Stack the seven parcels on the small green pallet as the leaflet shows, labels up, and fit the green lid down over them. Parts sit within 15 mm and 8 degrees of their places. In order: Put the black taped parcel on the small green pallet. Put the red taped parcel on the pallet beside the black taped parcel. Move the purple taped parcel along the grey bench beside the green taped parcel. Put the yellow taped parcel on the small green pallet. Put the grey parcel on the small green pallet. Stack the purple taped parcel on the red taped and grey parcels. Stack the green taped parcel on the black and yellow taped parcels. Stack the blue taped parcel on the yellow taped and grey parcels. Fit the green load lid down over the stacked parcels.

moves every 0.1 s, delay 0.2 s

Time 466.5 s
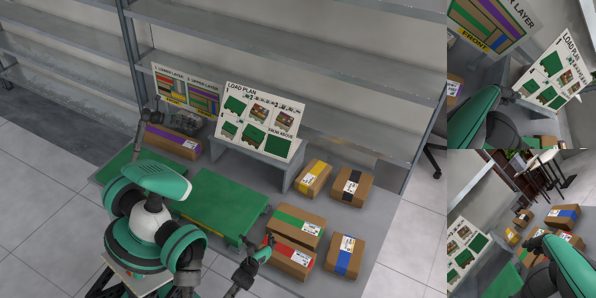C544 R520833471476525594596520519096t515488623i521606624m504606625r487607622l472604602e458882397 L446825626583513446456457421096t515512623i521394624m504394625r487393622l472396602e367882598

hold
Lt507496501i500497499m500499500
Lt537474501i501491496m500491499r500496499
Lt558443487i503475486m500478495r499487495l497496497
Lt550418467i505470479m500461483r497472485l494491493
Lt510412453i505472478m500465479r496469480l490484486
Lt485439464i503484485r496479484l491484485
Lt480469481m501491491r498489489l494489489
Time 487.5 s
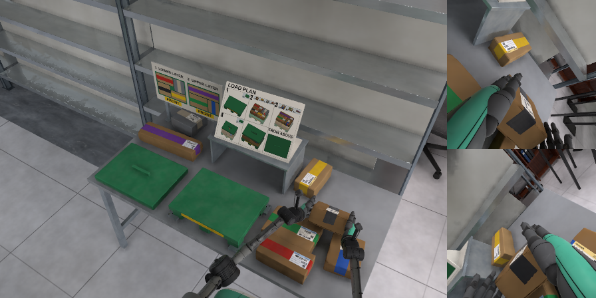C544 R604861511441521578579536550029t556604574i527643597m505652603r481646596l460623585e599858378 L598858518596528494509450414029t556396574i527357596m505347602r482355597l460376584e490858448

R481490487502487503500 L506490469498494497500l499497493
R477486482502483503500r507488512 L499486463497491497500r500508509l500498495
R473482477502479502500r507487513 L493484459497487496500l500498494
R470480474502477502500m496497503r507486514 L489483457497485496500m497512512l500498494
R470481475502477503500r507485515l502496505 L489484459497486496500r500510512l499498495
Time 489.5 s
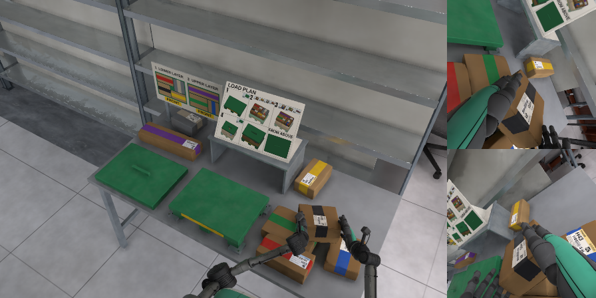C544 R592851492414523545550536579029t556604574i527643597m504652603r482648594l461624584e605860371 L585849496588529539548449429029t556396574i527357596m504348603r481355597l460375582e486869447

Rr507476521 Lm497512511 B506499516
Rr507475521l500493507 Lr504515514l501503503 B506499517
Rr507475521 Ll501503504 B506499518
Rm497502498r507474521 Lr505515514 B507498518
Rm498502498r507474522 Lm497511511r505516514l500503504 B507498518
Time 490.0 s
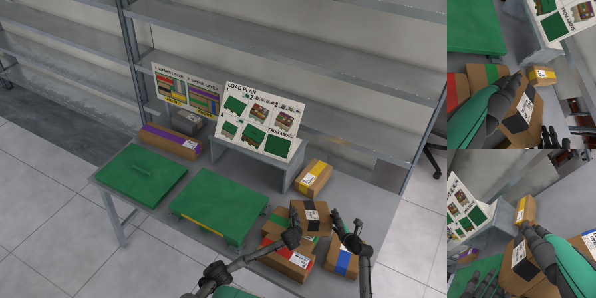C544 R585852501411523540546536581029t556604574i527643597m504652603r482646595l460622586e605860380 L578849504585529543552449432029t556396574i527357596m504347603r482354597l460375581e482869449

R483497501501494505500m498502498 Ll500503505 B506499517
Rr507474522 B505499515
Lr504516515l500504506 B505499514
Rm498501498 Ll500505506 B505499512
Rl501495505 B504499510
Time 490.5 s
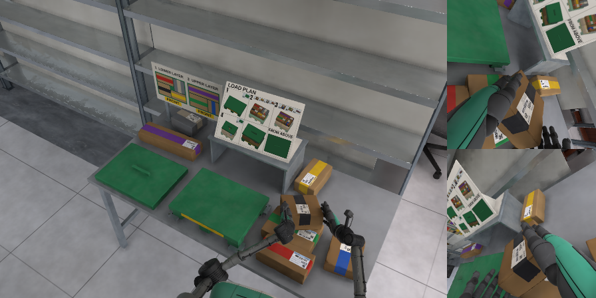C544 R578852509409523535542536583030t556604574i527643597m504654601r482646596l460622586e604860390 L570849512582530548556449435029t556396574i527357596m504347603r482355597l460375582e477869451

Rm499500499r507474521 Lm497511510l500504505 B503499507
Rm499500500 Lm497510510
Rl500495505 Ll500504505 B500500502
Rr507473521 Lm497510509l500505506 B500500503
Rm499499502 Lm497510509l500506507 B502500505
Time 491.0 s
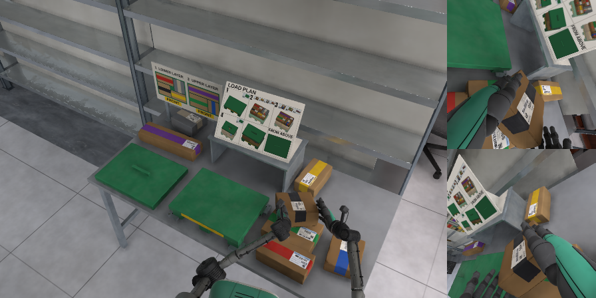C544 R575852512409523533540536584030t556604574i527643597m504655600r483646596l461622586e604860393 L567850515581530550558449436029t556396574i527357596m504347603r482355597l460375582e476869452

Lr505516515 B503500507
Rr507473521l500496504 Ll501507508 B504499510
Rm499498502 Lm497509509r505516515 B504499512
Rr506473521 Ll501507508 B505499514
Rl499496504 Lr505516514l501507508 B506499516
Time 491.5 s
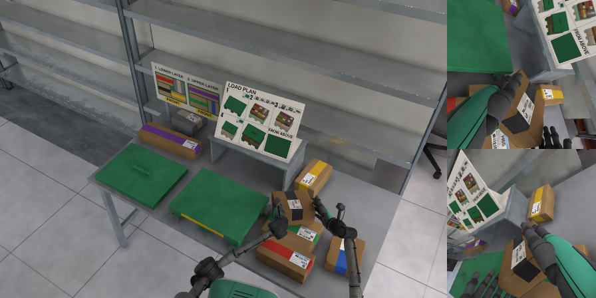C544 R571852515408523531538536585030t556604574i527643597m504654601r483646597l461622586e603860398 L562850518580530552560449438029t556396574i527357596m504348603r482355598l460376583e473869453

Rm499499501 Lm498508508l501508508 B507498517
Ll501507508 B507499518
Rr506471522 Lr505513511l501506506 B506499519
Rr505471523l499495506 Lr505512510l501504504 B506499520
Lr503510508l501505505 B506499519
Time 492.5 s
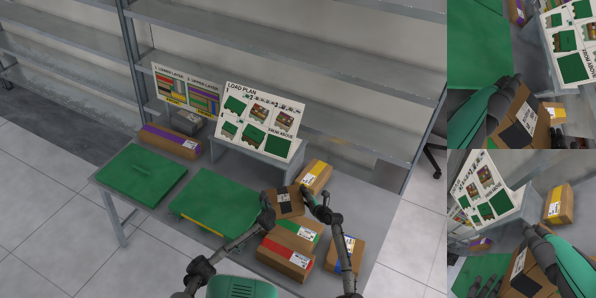C544 R558847527407526527535530589030t556604574i527643597m510654601r492649592l461626581e602858413 L549848528576527559563448443027t556396574i527357596m503352608r485363605l461381589e465869455

Rr493471525l499490511 Lr500503503l500501500
Rr491471526l498490511 Lm500497496r500499500l500500499 B502500507
Rm491499502r490470526l498489512 Ll500498498 B506499517
R497504506499500500500m490498502r489470526 L497504506499500500500r501498498 B500500500
Rr488469526l497486515 Lr501499498l500497498
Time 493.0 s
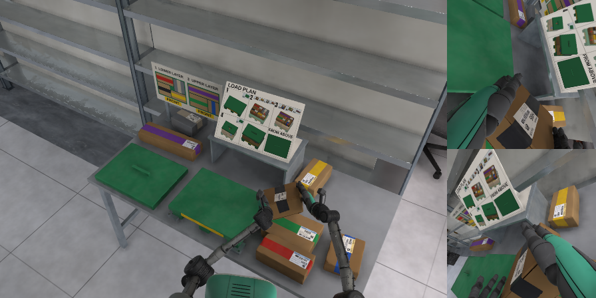C544 R554845530408527527534527590030t556604574i527643597m510654601r493649591l461628579e601858417 L545848531575526561564448443028t556396574i527357596m504350606r483360604l461380588e462870455

Rm489499500r489472522l498488512 Lr500499498l499498498
Rm501501499r495484511l501503497 Lr499497496
Rm504502499r496489507l501504496 Lr499496496
Rm506501499r495492505l501506494
Rr497490506l500505495
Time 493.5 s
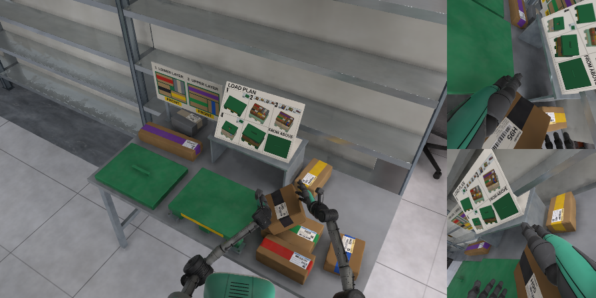C544 R557846530410530531539526589030t556604574i527643597m501653602r481631610l460618590e603858415 L546849531576527560563447444028t556396574i527357596m504350606r483357599l460377585e463869455

Rr497494504
Rr498492505
Rm500499500r498496503 L499500500
R499500501500500500500m500503496r498496503
Rr499496503
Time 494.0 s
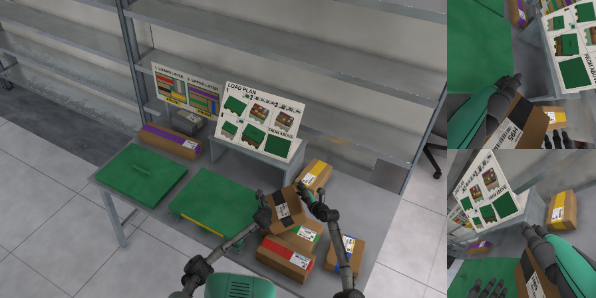C544 R557847530409529530537527589028t556604574i527643597m504650607r480636606l460623585e602858415 L546849531576527560563447443028t556396574i527357596m504350606r483356598l460377585e463869455

Rr499497503
Rr503504497 L499499500
Rr504509493
R501500499r504508492
R504500498499500501500r502506493 L501499498
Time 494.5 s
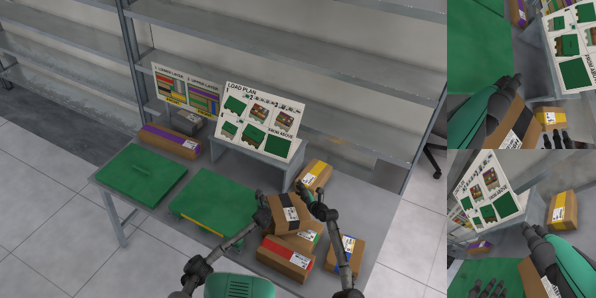C544 R556847531409529530538526589028t556604574i527643597m504650606r480638605l460623585e602858415 L546849531576527560563447444028t556396574i527357596m504350606r483356598l460377585e463869455

R509500496499499502500r501504495 L502498494500501500500
R517501493498499504500 L505496490501503501500
R524502489498499505500m500499500 L508495487501504501500
R529502488498499506500m500503496 L509495485501503501500
R529503488498499506500m500504495 L509494485501503501500
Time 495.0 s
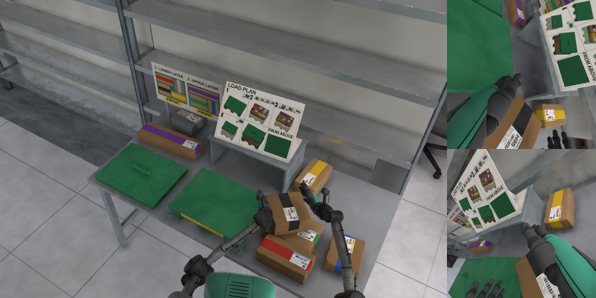C544 R563847528408526528535531588028t556604574i527643597m504649607r482645597l460623585e604859413 L548848528577527557562448441028t556396574i527357596m504350606r483356598l460377585e464870455

R523504490498499505500 L507497488501503501500
R516506492499499503500 L505501492
R509505496 L502503495500501500500
R504502499
hold
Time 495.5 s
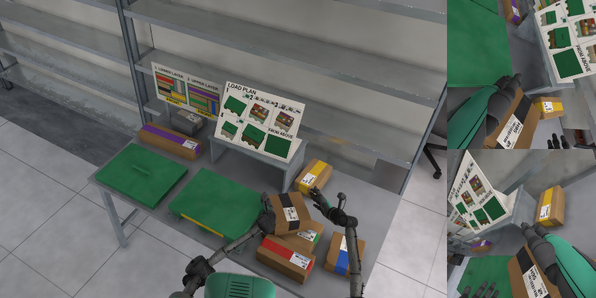C544 R573849524406520526532535588028t556604574i527643597m504650606r482645597l460623585e607861409 L551847523579527555560449438028t556396574i527357596m504350606r483356598l460377585e465870454

Rm500499500 L500500500
Rm500503496
R500502499m500504495 L501502499
R501510499500500501500 L501509499
R503520499 L501519499
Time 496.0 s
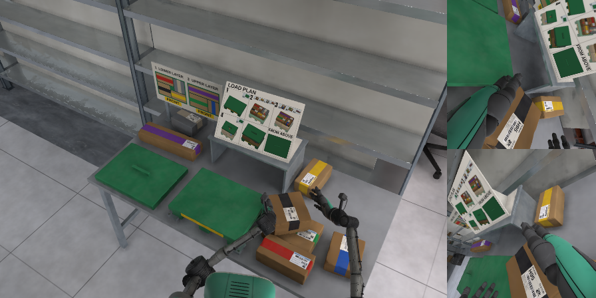C544 R573849524406520526532535588028t556604574i527643597m504649607r482645597l460623585e607861409 L551847523579527555560449438028t556396574i527357596m504350606r483356598l460377585e465870454

R503530499 L500529499e491515496
R502535499 L500534498500501500500e489517495
R501536498499499500500m500499500 L500535498e489518494
R500532498m500503496 L500531498e492516494
R496522498m500504495 L504522499
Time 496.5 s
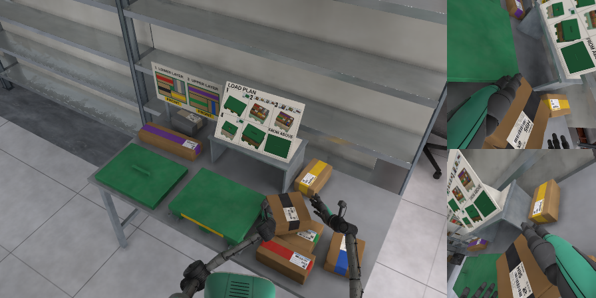C544 R575864524405519526531536588028t556604574i527643597m504649607r482645597l460623585e606868407 L552861522580527554560450438028t556396574i527357596m504350606r483356598l460377585e461878452

R491512498500499501500 L509512500500501499500
R484504496500498501500 L516504501
R480501495500498501500e502502496 L520500501500502499500
R479499496500498501500 L521498502501502499500m500497497
R482499497500498501500 L519499501501503498500
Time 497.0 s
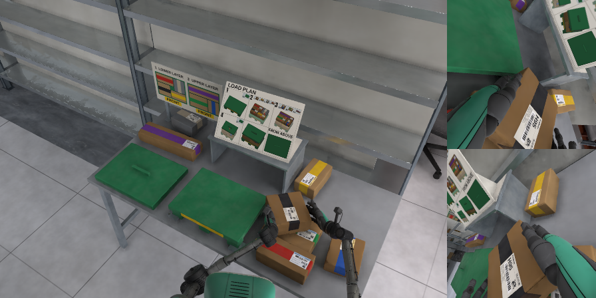C544 R569870522405518524529537588029t556604574i527643597m504652604r482645597l460623585e606871405 L557868523580527553559449437030t556396574i527357596m504347603r483355597l460377585e464879450

R484500498i500499502m500499501 Lm501501501
Ri500498503m500496504r500498503 L511499499i500502502m501501501r500503504
Ri501496505l501498502 Li500502503m501503503r499504505
Rm501495505r500496505 Li500503505m501504504
Ri501495506m501494506r500495506 Li500504506m501505506r499505507l501506508
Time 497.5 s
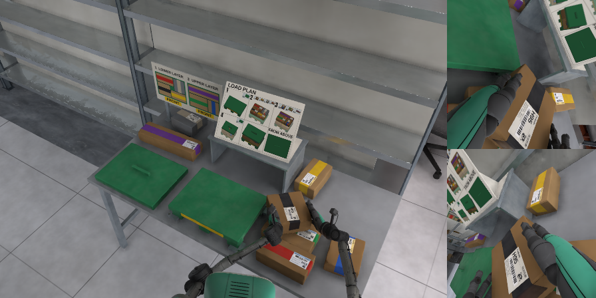C544 R567870522405519526531536588034t556604574i527647592m504657598r482648594l460625583e607871404 L560868523579528554560450438034t556396574i527352591m504342595r482350591l460373579e468877450

R488499498i500494507m500494506l501497503 L509498498i500505507m501508509r499506508
R486499498i500494507m500493506 L510499498i500507508m501508510r500507508l501508510
R485499498i500494508l500498503 L512499498i500507509m501509510r500510511e501498501
R484499498m501494504l500499502 L513499498i500507509m501509510r500510511l501509510e500496502
Ri501492510m501493506r500494507l501496505 L514498498i499509511m501509510r499508509l501509510e500497502
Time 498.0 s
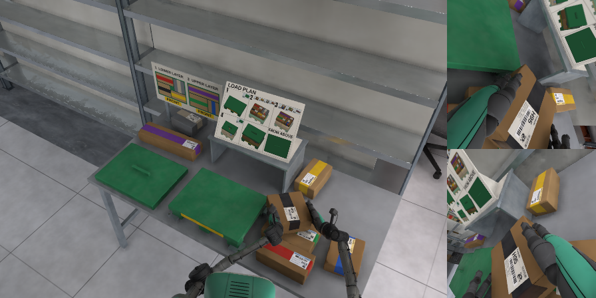C544 R567870522406520526532536588034t556604574i527648591m504657597r482648594l460625582e607871403 L560868524579529555561451438033t556396574i527353592m504343597r482352593l460374581e468877450

R484500498i501491511l501495506 L513498498i499510510m501509510r499508509
R484500498i501490512m501493509r500492509 Li499510510m501510510r500508510l501509510
Ri501489512m500493509r500491510l501494507 Lm501510511r500509510
Ri501488513m500492510r500490510 Lm501507508r500510511l501510510
R483497498i501488513r500490511l501493507 L513495497l501510510
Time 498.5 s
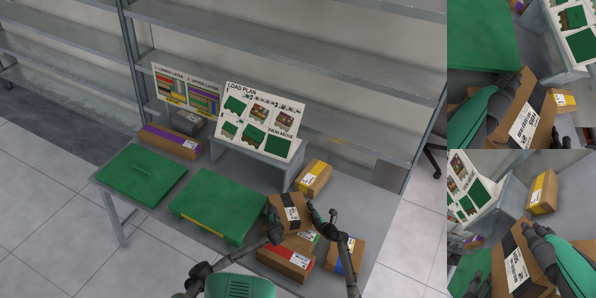C544 R567870522406520527533535587034t556604574i527648591m504656597r482648594l460625582e608871403 L560868524578530555562451439031t556396574i527355595m504346600r482353596l460376583e468875451

R481490498i501487513m501492510l501493507 L512488497501505493500i500509509m501508509
R477482498500491504500i501487513l501494507 L509480497502504493500l501510510
R471475499500488504500i501488513m501492510r500490511 L503472497503501493500r501510510
R464472499501484503500i501488513m501493508r501489511 L496468496504498493500i501509510m503508509
R459472499501482503500i501487513m501492509r501489512l501493508 L492467496504496493500l503510510e497494503
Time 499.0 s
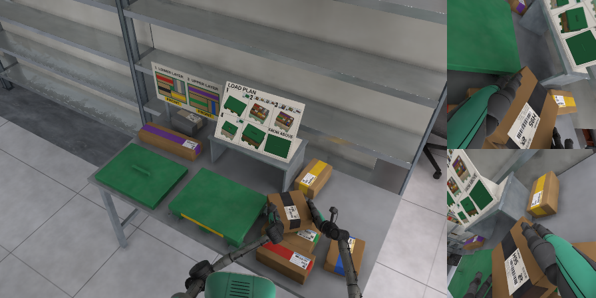C544 R567865522406521526532535588032t556604574i527646593m504655599r482647595l460624584e608869404 L558864524576530557564450441030t556396574i526356596m503346602r481355597l458377584e468874452

R458474499501482503500i501486514m501491510r501488512 L491469497505496493500e496494504
R461478499501484504500i501485515 L495474498505497493500r502510509l504510510
R466484497500486504500m501491510 L500480498504500494500m503507507
R473491496500488504500i500485515m500491510 Li502509509m504507507
Ri500485515m500491510 Lr503510510
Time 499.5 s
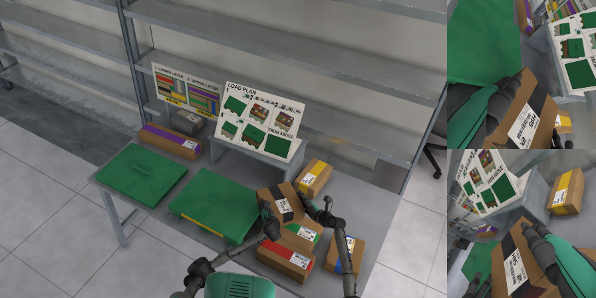C544 R557854523403522513520533593031t556604574i527645595m505654601r482645597l460623585e603864412 L548853524567527569571451450030t556396574i526356597m504347602r481355597l459377584e467871454

Ri500484515m500490510r500489511l501494506 L513494500r502509510
L513493500504506494500m503508508r502509510l503511511
Rl500495505 L513493499r502510510
hold
R478499494m501491509 B501499505
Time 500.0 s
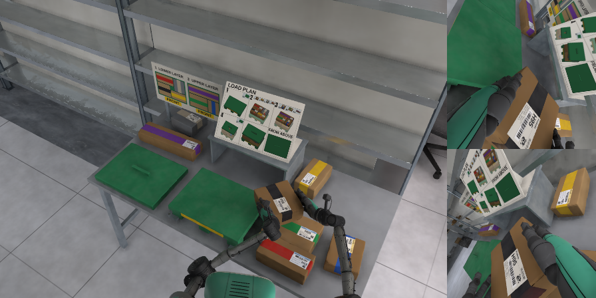C544 R557854523403522512519532593030t556604574i527644596m504653602r482644598l460622587e602864413 L548853524566527570572450451030t556396574i527356597m504347602r482355597l460376584e467871454

Rl501496504 Ll504511511 B505497516
Ri500484514 B509494530
Rl501496504 Lm503507507 B514491544
Ll504512511 B518488556
B521486566
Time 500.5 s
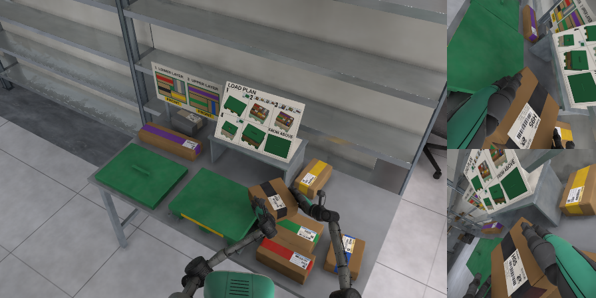C544 R547854530403522505512532594030t556604574i527644596m504653602r482645598l460622586e600864423 L538853530561527575575451457030t556396574i527356597m504347602r482355597l460377585e462871454

Ri500484515l500496503 B523485573
B524485578
Rr501490510 B525485580
Ri500483515m500490510l500497503 Li501510508r503510510l503512511 B524485578
Rl500498503 B523485572
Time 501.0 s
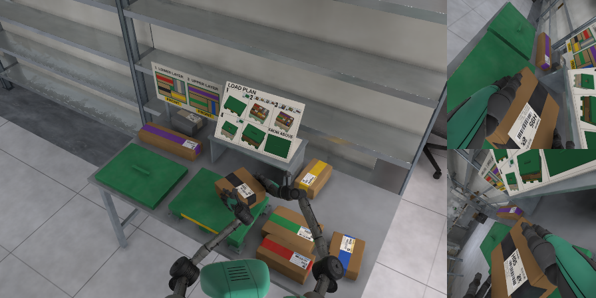C544 R508854548405522480488532594030t556604574i527644596m505654601r482645597l460622585e587864458 L499853546540527588584451477030t556396574i527357597m504347602r482355598l460377585e445871453

B520487564
Rr500489510 Li501508508 B517489554
Ri500483516l500496504 Li501507507r502509510l504511511 B513492542
B508494527
Ri499482516m500490511 Li501507508m502506507 B504497512
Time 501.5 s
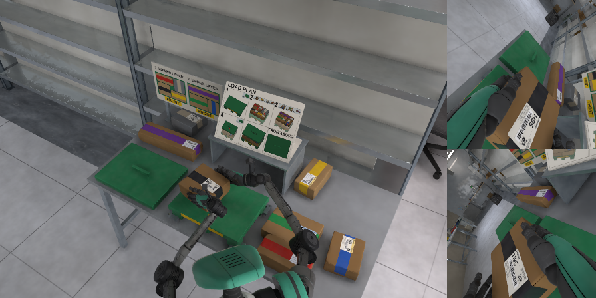C544 R473854555411522460468532589030t556604574i527644596m505654601r483645597l460623585e569864484 L465853551521527594587450495030t556396574i527357596m505347602r482355597l460377585e432871449

Rl500496505 Lr502509509l504512512
Ri499483515r500489511 Li501508509r503510510
Ri499483515 Li501510511r503509510
Rm500489510l500496504 Li501511511r503509509l504512512
Rl500497503 Lr502509509
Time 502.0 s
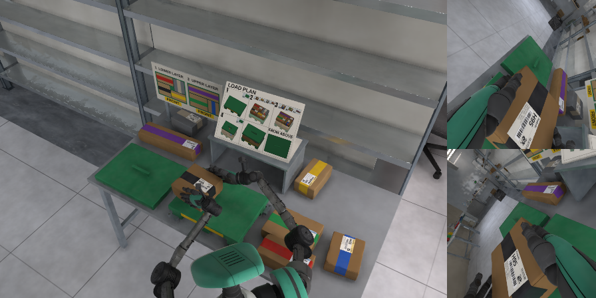C544 R470853555412522458466531589030t556604574i527644597m505654602r482645598l460622586e567864487 L462853551519527594587450497031t556396574i527356596m504346601r482354597l460376584e431871449

Rm500490510 Li501511511m502507507r502510510
Rm500490510 Lr502509509
Ri499482515
Rr500489510 Li501509509m502505505l504511510
Lr502508507
R495501495499497501500 L499500498502501500500m502505504r502508506
R485507488497491502500 L498502497505502499500i501508508m502504504r502507505
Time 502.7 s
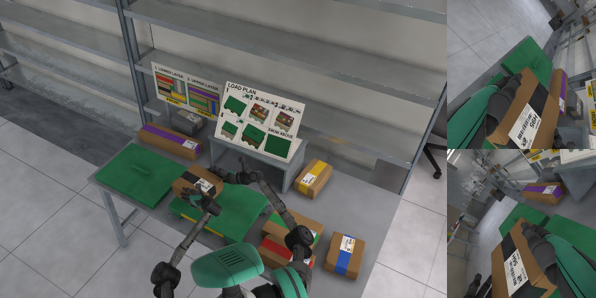C544 R470854556412522459466531589030t556604574i527644596m504654602r482645597l460623585e567864487 L462853551518527594587450497028t556396574i527358598m505348603r483356599l460378587e431871449

R478513483495485504500 L498506499507503498500l504510508
R474516483495483504500i501489509r501495506l500501499 L499509502507502498500i502507506m500501501r501501500l503508507
R477515486497485504500i501488510m501495505r501494507l500501498 L501509504506500499500i502507507m499501501r501502502l503508507
R481512487498487503500i501488511l500501499 L504507505505500500500m499501501r501502502l502507507
R485508487498489503500i501488511r502492508 L506503505505501500500l502508507
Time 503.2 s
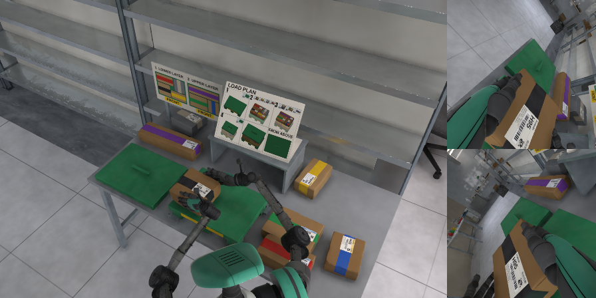C544 R466859555415520452459532585028t556604574i526641600m504652604r482644599l460622586e561866487 L457858549513527595587451502029t556396574i526357597m506348603r483357598l461379587e429875446

Rm500494506 Ll502508507
Ri501488511 Li503509509r500502503l502508507
Rr501492508 Lm499503503
Rr501493507l500499501 Li504509509
R490499487i501488511m501494506 L506496505i504510510m499503504r501504505
R490502489496493502500r502492507 L506499507502506500500m499504505r501506506
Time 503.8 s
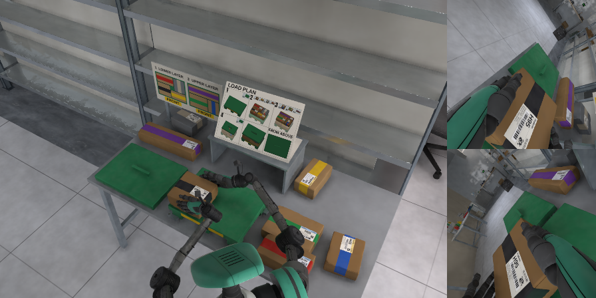C544 R464862555417519448455532583029t556604574i526642598m504653602r482645598l460624584e558866487 L457861549509526596587452505031t556396574i525355595m505346601r482355597l461378585e430876446

R490507490495494503500i501489510r502492508 L506502509501507500500i504511511r501505506
R491509490495495503500l500498502 L507504509502507500500
R491509488 L507505507503506500500i505511511l502507507e496502498
R490503487 L507502505i505511511l501507507
Rr501491509
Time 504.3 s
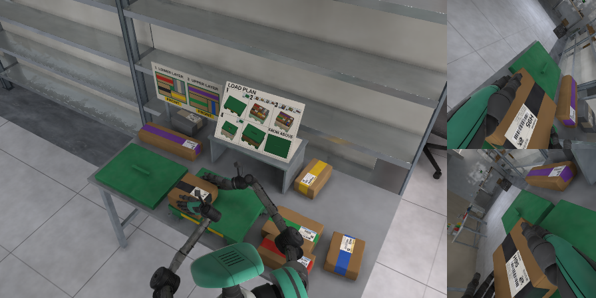C544 R464866556416516448456534583030t556604574i527643597m505654601r483645597l461624584e557868487 L457864550510529595588453505030t556396574i527356596m505346601r483355598l462378586e430876446

Lr499505505
R490500488497493502500m499493508l499497503 Ll499506506
Li502511511r498504504
R492500490498494502500r500491509l499497503 L505499505503504498500m498503504l498506506
R496500494499496501500i500489511l499497504 L503499503502503499500r498504504
R499500497499498500500l499497504 L501499500502502499500l498505505
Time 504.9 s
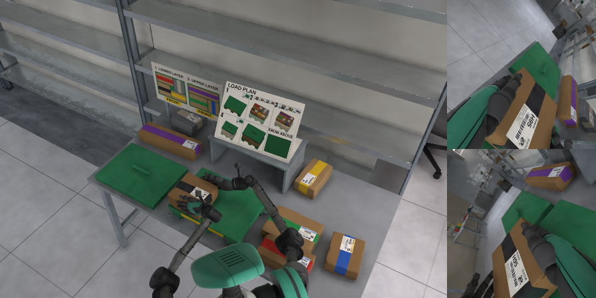C544 R464867556416516449456533583030t556604574i527643597m505654602r483645597l461623584e557868487 L457864550510530595589454505030t556396574i528356597m505347602r484356598l462379587e429876446

R500499500499499500500r500492508 L500499497i502510509m499504504r498502502l498504504
R502499502499499500500i499491508m499494505l499499501 L497498493503505498500m499504504
R503499505499500500500i499494505m499498502l500502498 L495497488504507497500i501508507m501498497r499499499l498501501
R503495505i499497502m499500499r500496504l500503497 L494494487504507497500m501496495r501497497l499499498
R503489503m500505495r499503497 L496489491i500504503r501497497l500496496
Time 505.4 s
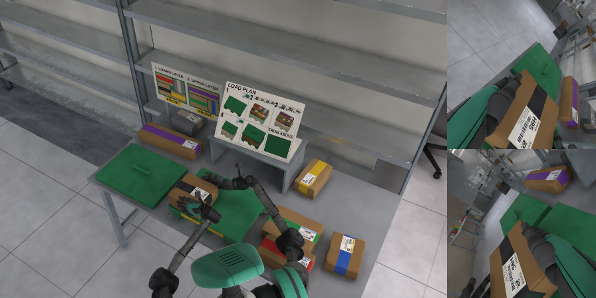C544 R465867558415518451458533585023t556604574i527636605m504647609r483638605l460620588e557868487 L455864547512529595589454503024t556396574i528362603m503351607r481359601l460383591e426878444

R502480501i500506495m500506494r499508493l500501498 L498481496i499501501l501495495e494493501
R501473501i500508493r500508492l500501498 L500473499501501500500i498493494r500499499l501496496e498487507
R500468500i500508492m500502497r500505495 L500467499i498491492e501484509
R499466499r500502497l500502498 L500466499i499491491e504483510
R500463499 L499464500e505480510
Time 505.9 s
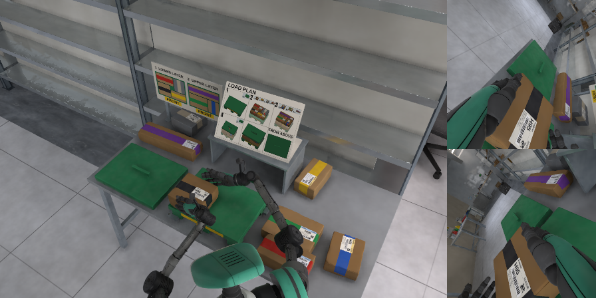C544 R467859559415517451458533585028t556603574i527640601m504653603r482643600l460622587e556862488 L455856544518526595588452497026t556396574i527363604m504347602r482356598l460378586e423875444

R500461499r500502498 L500462500e505478510
R500465500l500501498 L500464500
R500472500r500502497 L500471499
R500482500r500502497 L500483500
Rr500500499l500501499 L501492500
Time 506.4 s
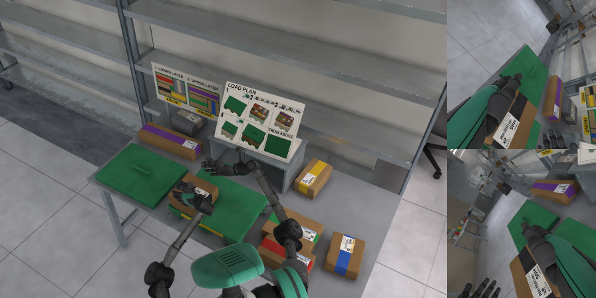C544 R466841559415518451458533584030t556604574i527643597m504653602r482645598l460623585e554853490 L454838544518526595588452497030t556396574i527357597m504347602r482355598l460377585e426866449

R500497500r500499500
Rr500499501
Rl499501498
hold
hold
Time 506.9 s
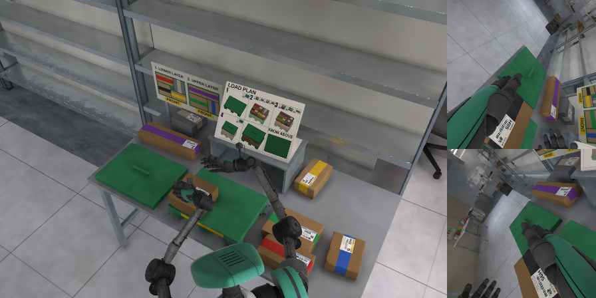C544 R466838559415518451458533584030t556604574i527643597m504653602r483645597l460623585e554852490 L455835544518526595588452497030t556396574i527357597m504347602r482355598l460377585e426865449

Rl500501499 B500501498
B498505490
Rl500502498 B496510479
Rl500502498 B494516468
B493522458
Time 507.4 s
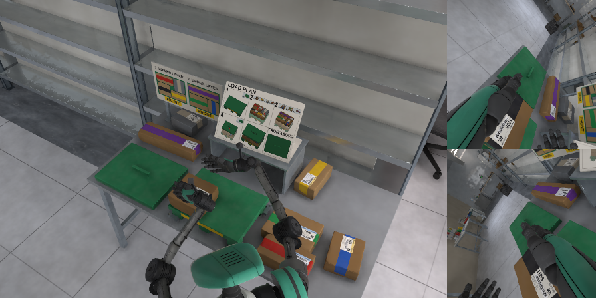C544 R469839559414518452460533585030t556604574i527643597m504653602r483645597l460623585e556852488 L457835545519526595588452495030t556396574i527356597m504347602r482355598l460377585e427865450

R500499499 L499499499 B491527447
B490531438
Rl500499500 B489535431
B488539424
Rl500499501 B488541419
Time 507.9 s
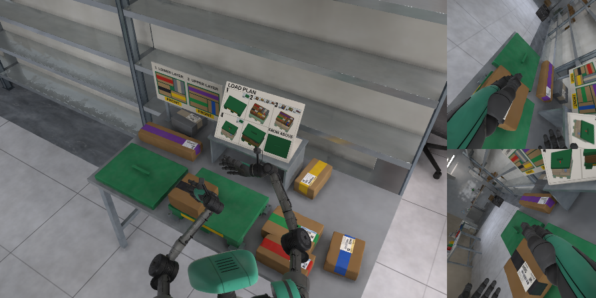C544 R491838555407518468475533591030t556604574i527643597m504653602r483645597l460624584e565852469 L476835543536526590585452480030t556396574i527356597m504347602r482355598l460377585e431865456

B487543416
B487544415
B487544414
R499499499501500500500 B488543416
B488541420
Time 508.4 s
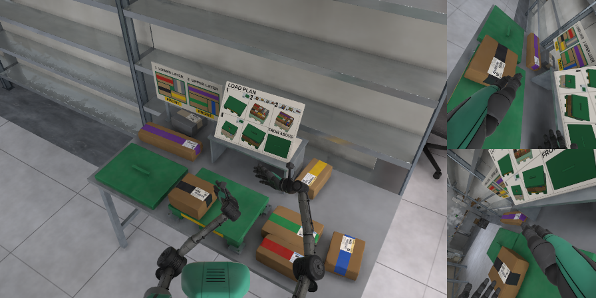C544 R525838541402518496502533594030t556604574i527643597m504653602r483645597l460623585e571852437 L507835534560526576576452456030t556396574i527356597m504347602r482355598l460377585e439865464

B488538425
B489535431
B490531438
B491527447
B493521458
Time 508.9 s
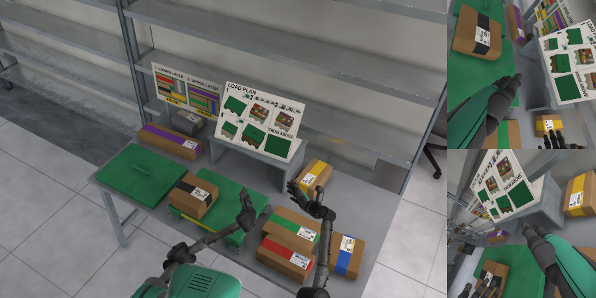C544 R551838520404518522527532591030t556604574i527643597m504653602r483645597l460623585e569853408 L533835518578526558562452438030t556396574i527356597m504347602r482355598l460377585e448865468

B495516469
B497510480
B498505490
hold
hold
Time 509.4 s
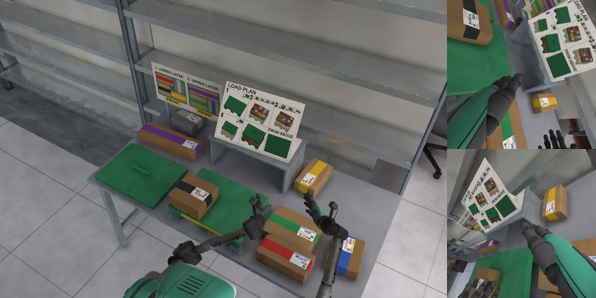C544 R561838509407518534538533587030t556604574i527643597m504653602r483645597l460623585e566853397 L542835509584526548554452431030t556396574i527356597m504347602r482355598l460377585e452865469

hold
hold
R500503494499503500500 L498504497500502500500
R500508487498506500500 L497509494500505500500
R500514479497509500500 L495516490499509500500
